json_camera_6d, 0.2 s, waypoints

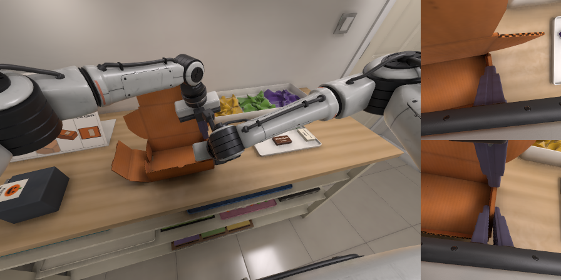R -1 44 566, -13 14 98, 97 -20 16, 9. L -19 -20 578, 13 57 81, 96 -28 4, 0. Base. Camera 1327, 0 -71 -71
{"right": {"position": [-0.001, 0.044, 0.566], "rotation": [-0.218, -0.969, 0.113, 0.967, -0.199, 0.161], "gripper": 0.009}, "left": {"position": [-0.019, -0.020, 0.578], "rotation": [-0.250, -0.773, 0.584, 0.959, -0.280, 0.040], "gripper": 0.000}, "base": [0.000, 0.000, 0.000]}

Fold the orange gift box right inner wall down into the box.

{"right": {"position": [-0.001, 0.045, 0.567], "rotation": [-0.224, -0.967, 0.118, 0.966, -0.205, 0.156], "gripper": 0.005}, "left": {"position": [-0.020, -0.005, 0.595], "rotation": [-0.249, -0.774, 0.583, 0.962, -0.270, 0.053], "gripper": 0.000}, "base": [0.000, 0.000, 0.000]}
